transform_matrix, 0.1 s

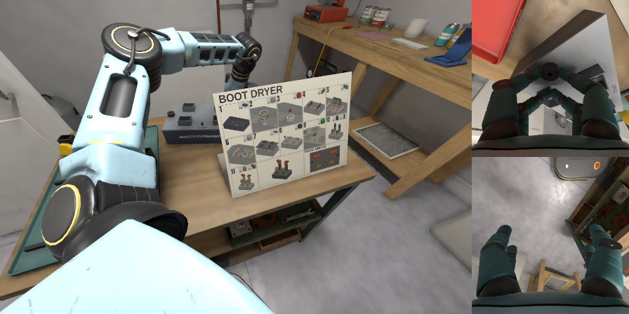R 381 -260 184, 0 0 -100, 0 100 0, 112, tips 19 -66 131, 19 66 131, -19 66 131, -19 -66 131. L 537 461 100, -4 25 -97, -99 -13 1, 21, tips 19 18 130, 19 -20 130, -19 -5 128, -19 6 128. Base. Head 42 48. Camera 111 53 473, 49 45 -74, 67 -74 0
right matrix: -1.000 0.001 -0.001 0.381 0.001 1.000 0.002 -0.260 0.001 0.002 -1.000 0.184; gripper: 0.112; thumb: 0.019 -0.066 0.131; index: 0.019 0.066 0.131; middle: -0.019 0.066 0.131; ring: -0.019 -0.066 0.131
left matrix: 0.122 -0.992 -0.039 0.537 -0.959 -0.128 0.254 0.461 -0.257 0.006 -0.966 0.100; gripper: 0.021; thumb: 0.019 0.018 0.130; index: 0.019 -0.020 0.130; middle: -0.019 -0.005 0.128; ring: -0.019 0.006 0.128
base: 0.000 0.000 0.000
head: 0.734 0.839

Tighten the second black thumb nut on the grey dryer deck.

right matrix: -1.000 0.001 -0.002 0.381 0.001 1.000 0.001 -0.260 0.002 0.001 -1.000 0.184
left matrix: 0.130 -0.991 -0.034 0.539 -0.958 -0.134 0.255 0.461 -0.257 0.000 -0.966 0.101; gripper: 0.025; thumb: 0.019 0.021 0.131; index: 0.019 -0.023 0.130; middle: -0.019 -0.008 0.128; ring: -0.019 0.009 0.128
